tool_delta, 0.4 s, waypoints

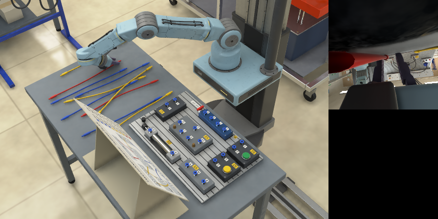R -312 1384 1580, 61 64 47, -61 0 79, 26. Base. Camera 1398, -4 74 67, 100 5 0

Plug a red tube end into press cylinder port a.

R500500500500500500475
